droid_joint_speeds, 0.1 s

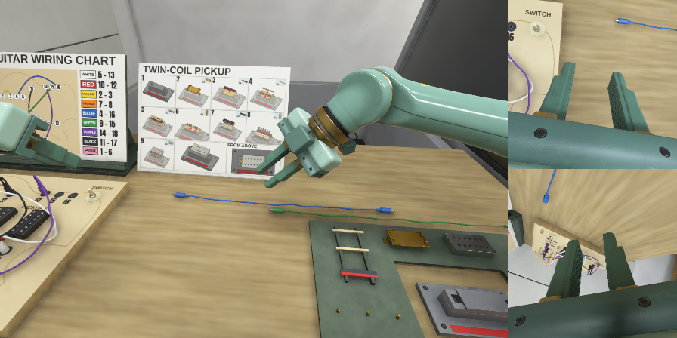R joints 107 57 -87 107 -86 65 -83, 539 -150 145, 23 65 -72, -87 -20 -45, 23. L joints 118 50 -84 108 112 -87 57, 574 175 217, 52 -29 -81, -49 -87 0, 35. Torso joints 246. Base. Head -16 35. Camera 191 -24 417, 79 -22 -57, -27 -96 0

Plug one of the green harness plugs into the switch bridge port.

[-0.32, 0.07, 0.07, -0.17, 0.29, -0.27, 0.33, 0.77, 0.00, 0.00, 0.00, 0.00, 0.00, 0.00, 0.00, 0.68, 0.000, 0.000, 0.000, 0.00, 0.00, 0.00]
